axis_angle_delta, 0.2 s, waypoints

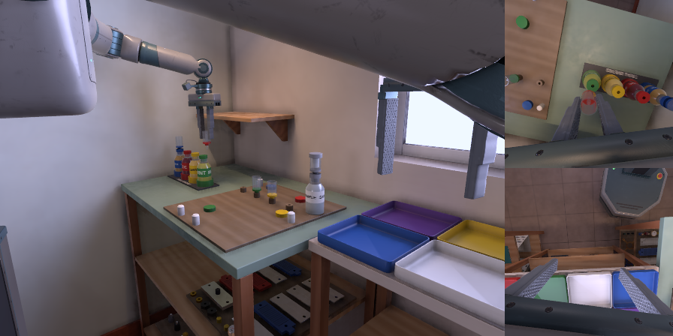R 541 -324 252, 0 0 -100, 0 100 0, 128. L 512 619 210, 0 0 -100, -55 83 0, 32. Base. Camera 133 -619 374, 41 88 -23, 90 -43 -3

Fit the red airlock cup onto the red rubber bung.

right position: 0.0 -0.1 0.0; rotation: 0.37 -0.92 -0.11 0.1
left position: -1.9 5.3 0.0; rotation: -0.01 0.00 -1.00 11.5; gripper: 2.7
base: 0.0 0.0 0.0
